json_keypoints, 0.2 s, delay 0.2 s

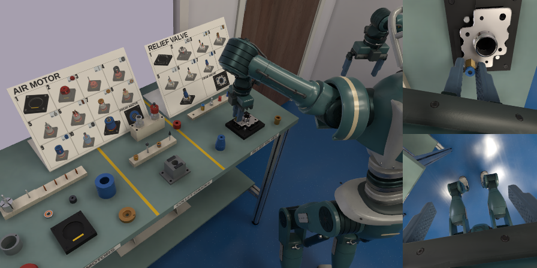R 351 -27 242, 0 0 -100, 0 -100 0, 110. L 342 413 56, 0 -1 -100, -94 -33 0, 19. Base. Camera -625 709 920, 71 -12 -70, -11 -99 5
{"right": {"points": [351.4, -26.6, 362.1, 351.4, 38.5, 242.2, 351.3, -91.5, 242.1]}, "left": {"points": [342.2, 413.4, 176.0, 323.4, 406.2, 56.1, 360.4, 419.2, 55.9]}, "base": [0.0, 0.0, 0.000]}

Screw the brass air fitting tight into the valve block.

{"right": {"points": [351.5, -26.6, 362.2, 351.5, 38.5, 242.3, 351.4, -91.5, 242.2]}, "left": {"points": [342.5, 413.5, 176.0, 325.6, 407.0, 56.1, 358.8, 418.6, 56.0]}, "base": [0.0, 0.2, 0.000]}
